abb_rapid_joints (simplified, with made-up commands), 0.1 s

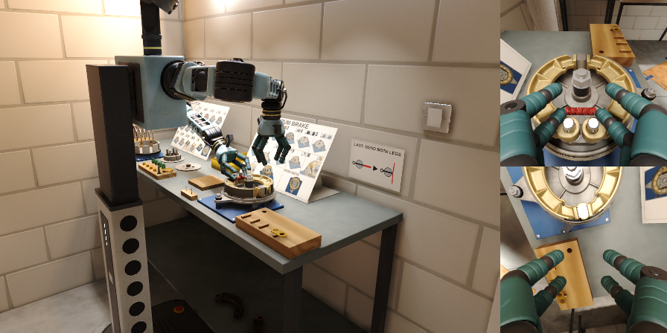R joints 65 100 -73 140 87 -82 51, 303 -337 200, 0 0 -100, 99 -17 0, 45, tips 19 -30 131, 19 30 131, -19 30 131, -19 -30 131. L joints 55 28 -103 110 -141 15 -78, 303 -147 104, 3 -88 -47, -100 -4 0, 49, tips 19 33 131, 19 -32 131, -19 -30 134, -19 24 134. Torso joints 812. Base. Camera -413 -1270 527, 54 79 -29, 83 -56 0
T_ROB_R: MoveAbsJ [65.2,100.0,-73.3,140.1,86.6,-81.7,50.8], v10, fine, tool0;
T_ROB_R: g_MoveTo 44.6;
T_ROB_R: Set_thumb [18.5,-30.4,131.3];
T_ROB_R: Set_index [18.6,30.4,130.7];
T_ROB_R: Set_middle [-18.6,30.1,130.7];
T_ROB_R: Set_ring [-18.6,-30.4,130.9];
T_ROB_L: MoveAbsJ [55.3,27.8,-102.6,110.0,-140.8,14.7,-77.8], v10, fine, tool0;
T_ROB_L: g_MoveTo 49.2;
T_ROB_L: Set_thumb [18.9,32.9,131.2];
T_ROB_L: Set_index [18.6,-32.5,131.0];
T_ROB_L: Set_middle [-18.6,-30.0,133.6];
T_ROB_L: Set_ring [-18.6,23.8,133.6];
Set_torso [811.7];
Set_base [0.0,0.0,0.0];

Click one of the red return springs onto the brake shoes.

T_ROB_R: g_MoveTo 45.1;
T_ROB_R: Set_index [18.6,31.1,130.7];
T_ROB_R: Set_middle [-18.6,31.1,130.8];
T_ROB_R: Set_ring [-18.6,-31.0,131.0];
T_ROB_L: MoveAbsJ [55.2,27.8,-102.8,109.7,-140.8,14.4,-78.0], v20, fine, tool0;
T_ROB_L: g_MoveTo 49.1;
T_ROB_L: Set_thumb [18.9,32.8,131.2];
T_ROB_L: Set_index [18.6,-32.1,131.4];
T_ROB_L: Set_middle [-18.6,-20.3,131.8];
T_ROB_L: Set_ring [-18.6,13.3,131.1];
Set_base [0.1,-0.1,0.0];
